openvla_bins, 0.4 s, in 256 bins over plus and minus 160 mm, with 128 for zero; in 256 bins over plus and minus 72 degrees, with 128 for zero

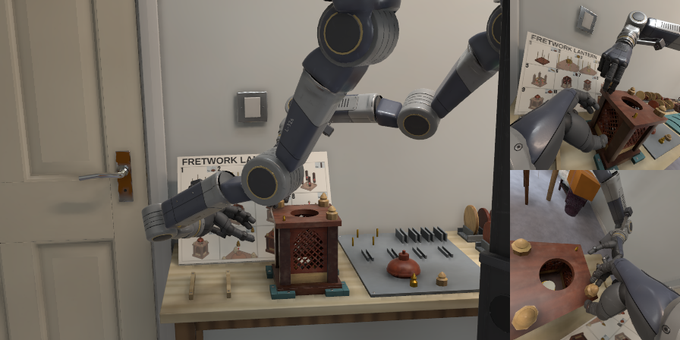R 59 74 1515, 3 98 22, -67 18 -72, 34, tips 15 22 124, 24 71 125, 6 72 125, -10 40 66, -21 39 59. L -15 138 1431, 87 43 23, 4 42 -91, 51, tips 15 -14 125, 24 -80 126, 6 -80 126, -10 -40 66, -21 -39 59. Base. Camera 581, -3 -98 -21

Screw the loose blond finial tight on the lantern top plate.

127 127 127 127 114 125 92 128 128 128 128 128 128 128 128 128 128 128 128 128 128 128 128 128 128 128 128 128 136 128 128 128 128 128 128 128 128 128 128 128 128 128 128 128 128 128 128
